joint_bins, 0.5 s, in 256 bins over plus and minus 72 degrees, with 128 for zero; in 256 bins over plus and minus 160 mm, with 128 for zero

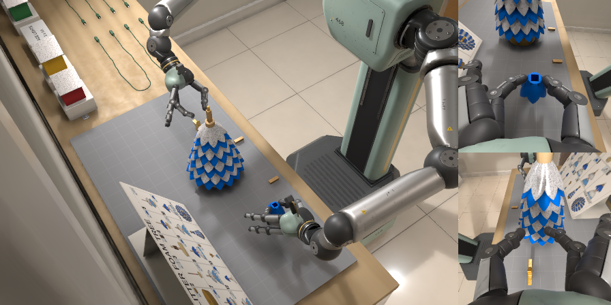R joints 77 48 -78 78 -57 43 128, 613 -129 199, -2 86 -50, 100 4 2, 31, tips 0 -25 145, 23 100 131, 0 23 146, -23 99 133. L joints 72 53 -86 67 -60 53 109, 582 242 104, -3 -87 -50, -100 3 0, 23, tips 0 21 145, 23 -88 140, 0 -20 146, -23 -90 139. Torso joints 681. Base. Camera 1008 752 1236, -30 -53 -80, -84 54 -5

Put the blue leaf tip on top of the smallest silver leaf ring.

110 142 129 137 145 122 126 64 128 128 128 128 129 127 128 128 128 128 129 127 140 127 140 144 124 120 152 17 128 128 128 128 133 131 128 128 128 128 129 129 128 128 128 128
